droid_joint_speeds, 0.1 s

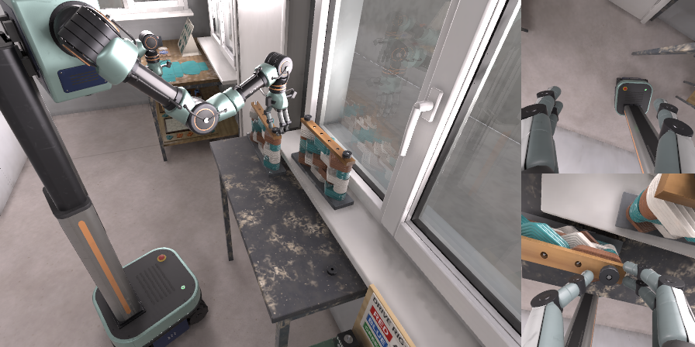R joints 35 9 76 9 -111 91, 583 -307 200, -1 0 -100, -6 -100 0, 42, tips 0 -30 145, 12 29 147, -12 29 147. L joints 5 23 112 25 -115 99, 424 327 174, 0 0 -100, 0 -100 0, 126, tips 0 75 145, 12 -74 147, -12 -74 147. Torso joints 943. Base. Camera -112 -1030 782, 51 59 -62, 76 -65 0

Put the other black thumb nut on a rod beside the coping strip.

[-0.10, 0.01, 0.30, -0.02, -0.02, 0.03, 0.67, 0.000, 0.000, 0.000, 0.000, 0.000, 0.000, 0.000, 0.000, 0.000, -0.01, 0.01, 0.01, 0.01, 0.00, 0.00, 0.00, 0.000, 0.000, 0.000, 0.000, 0.000, 0.000, 0.000, 0.000, 0.000, 0.000, 0.000, 0.000, 0.00]
